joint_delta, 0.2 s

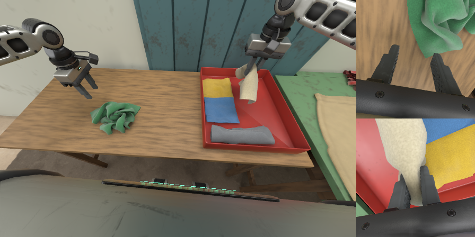R joints 89 40 -85 77 88 -94 -135, 534 -241 972, 0 0 -100, 14 99 0, 15. L joints 84 71 -91 95 87 -84 -64, 435 399 912, 0 1 -100, -100 -3 0, 48. Torso joints 412. Base. Head 5 58. Camera 109 6 1270, 53 5 -85, 9 -100 0

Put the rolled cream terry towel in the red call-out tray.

R470525497485487533396497 B500500500
